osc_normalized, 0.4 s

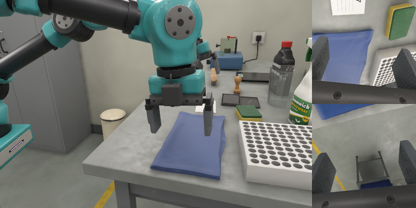R 785 -205 1043, 9 -3 -100, 96 -26 9, 94. L 879 177 1048, 34 -9 -94, 90 -26 35, 94. Camera 767 -595 1243, -7 93 -37, 100 6 -3

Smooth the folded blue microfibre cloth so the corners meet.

done
